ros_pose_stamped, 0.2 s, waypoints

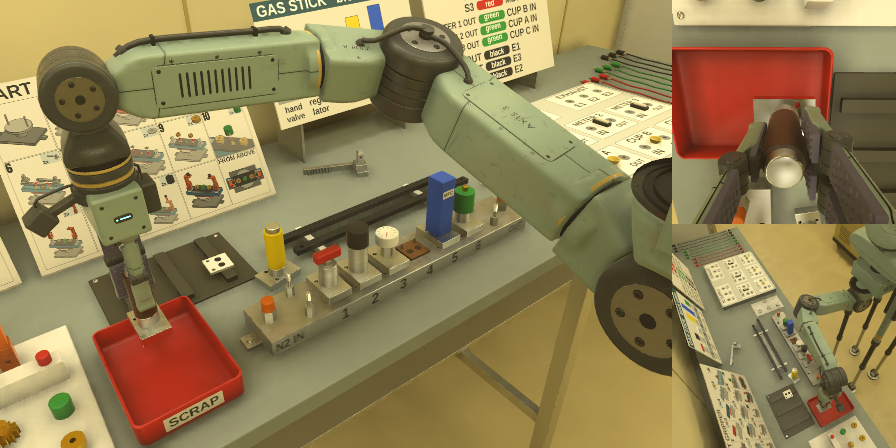R 654 372 112, 0 0 -100, 100 -1 0, 26. Base. Camera 96 460 526, 69 -47 -55, -58 -81 -4
pose: {position: {x: 0.6539, y: 0.3716, z: 0.1120}, orientation: {x: -0.712, y: -0.703, z: 0.001, w: 0.000}}
gripper: {position: 0.0264}
base: {forward: 0.0000, left: 0.0000, turn_left: 0.000}

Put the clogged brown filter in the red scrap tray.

pose: {position: {x: 0.6539, y: 0.3716, z: 0.1040}, orientation: {x: -0.712, y: -0.702, z: 0.000, w: -0.001}}
gripper: {position: 0.0145}
base: {forward: -0.0001, left: -0.0001, turn_left: 0.000}
